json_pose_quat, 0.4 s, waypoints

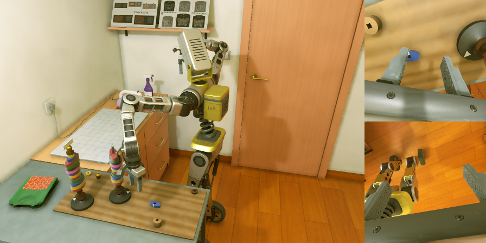R 273 -297 1256, 0 0 -100, 0 -100 0, 110. L 100 660 1005, 0 0 -100, 93 -36 0, 51. Base. Camera -535 1504 1894, 37 -80 -47, -91 -41 -2
{"right": {"position": [0.273, -0.297, 1.256], "rotation": [0.000, -1.000, 0.001, 0.000], "gripper": 0.110}, "left": {"position": [0.100, 0.660, 1.005], "rotation": [0.000, 0.824, 0.566, 0.002], "gripper": 0.051}, "base": [0.000, 0.000, 0.000]}

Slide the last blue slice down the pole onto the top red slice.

{"left": {"position": [0.068, 0.620, 0.946], "rotation": [0.000, 0.966, 0.260, 0.001]}}
